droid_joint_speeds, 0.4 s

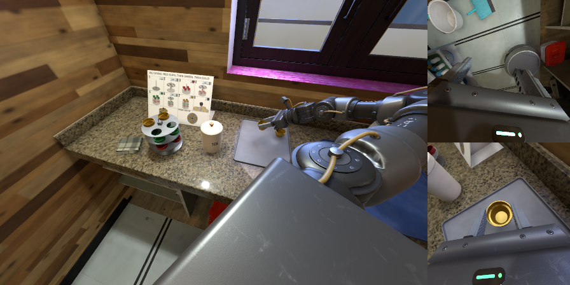R joints 76 113 -106 104 -13 14 -104, 363 -661 111, 75 14 -64, 18 -98 0, 51. L joints -9 125 8 133 -63 23 144, 338 458 242, 0 0 -100, 0 -100 0, 110. Torso joints 729. Base. Head -43 47. Camera 108 -55 601, 50 -47 -73, -68 -73 0

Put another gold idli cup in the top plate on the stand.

[-0.02, 0.03, 0.20, 0.21, -0.14, -0.17, 0.13, 0.62, 0.00, 0.00, -0.01, 0.00, 0.00, 0.00, -0.01, 0.00, 0.000, 0.000, 0.000, 0.000, 0.00, 0.00]
